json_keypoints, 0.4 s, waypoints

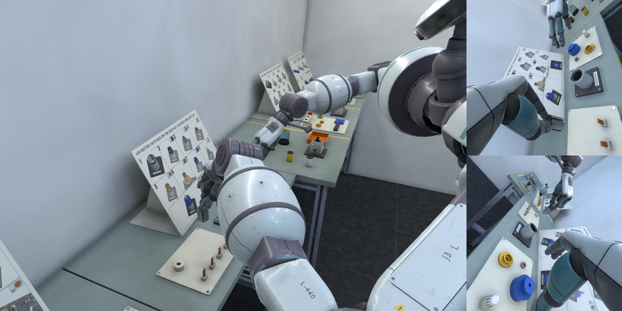R 508 -378 119, 42 -7 -90, 51 85 17, 119, tips 21 -14 152, 30 130 154, 6 130 154. L 647 -23 160, 40 -1 -92, -22 97 -11, 0, tips 21 -46 153, 24 -71 155, 9 -56 79. Camera 529 755 684, 5 -90 -44, -100 -6 2
{"right": {"points": [457.0, -369.6, 226.8, 472.7, -436.7, 106.6, 543.0, -319.2, 130.5], "thumb": [21.4, -13.6, 151.9], "index": [29.9, 129.7, 153.6], "middle": [5.8, 130.3, 154.5]}, "left": {"points": [598.5, -21.2, 269.7, 644.4, -12.9, 158.7, 648.9, -32.2, 161.0], "thumb": [20.7, -45.9, 153.3], "index": [24.3, -70.7, 154.7], "middle": [8.7, -55.9, 78.6]}}

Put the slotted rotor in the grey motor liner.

{"right": {"points": [456.8, -369.9, 227.0, 472.8, -436.9, 106.7, 543.0, -319.4, 130.8], "thumb": [21.2, -13.5, 151.9], "index": [30.0, 129.5, 153.6], "middle": [5.7, 130.2, 154.5]}, "left": {"points": [542.9, -151.4, 270.8, 582.7, -119.8, 161.7, 595.7, -134.8, 163.9], "thumb": [21.9, -55.1, 150.4], "index": [25.5, -63.0, 152.6], "middle": [8.7, -56.1, 78.7]}}
